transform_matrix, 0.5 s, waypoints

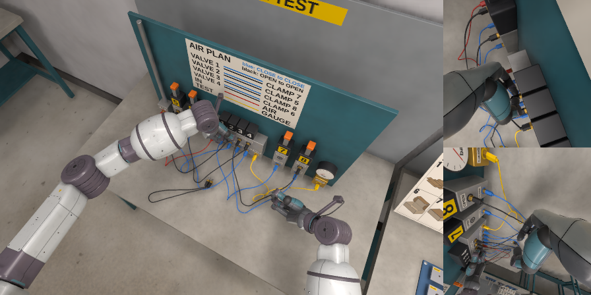R 826 -261 976, 20 98 -3, 0 -3 -100, 8, tips 24 38 133, 26 78 135, 9 54 93. L 975 -12 931, 26 -65 -71, 3 -73 68, 0, tips 22 -45 133, 27 -70 137, 9 -56 78. Base. Camera 467 -288 1949, 40 25 -88, 48 -87 -3
right matrix: 0.979 0.000 0.204 0.826 -0.204 -0.028 0.979 -0.261 0.006 -1.000 -0.028 0.976; gripper: 0.008; thumb: 0.024 0.038 0.133; index: 0.026 0.078 0.135; middle: 0.009 0.054 0.093
left matrix: 0.966 0.026 0.258 0.975 0.195 -0.733 -0.652 -0.012 0.172 0.680 -0.713 0.931; gripper: 0.000; thumb: 0.022 -0.045 0.133; index: 0.027 -0.070 0.137; middle: 0.009 -0.056 0.078
base: 0.000 0.000 0.000

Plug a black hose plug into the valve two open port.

right matrix: 0.979 -0.001 0.204 0.827 -0.204 -0.028 0.979 -0.262 0.004 -1.000 -0.028 0.975
left matrix: 0.966 0.026 0.259 0.984 0.194 -0.732 -0.653 -0.013 0.173 0.681 -0.712 0.931; thumb: 0.028 -0.066 0.121; index: 0.032 -0.048 0.122
